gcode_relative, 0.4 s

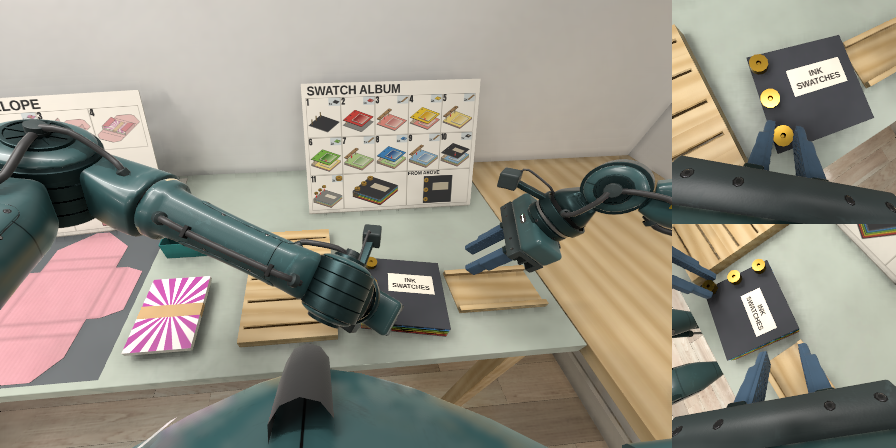R 396 -275 99, 19 47 -86, 92 -38 0, 36. L 347 -87 55, 38 -32 -87, -65 -76 -1, 23. Base. Head -5 45. Camera 110 -7 490, 70 -6 -71, -8 -100 0

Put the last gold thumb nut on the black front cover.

T2 G91 G1 X-0.2 Y0.1 Z-2.0 A0.0 B0.0 C0.0 S0.0
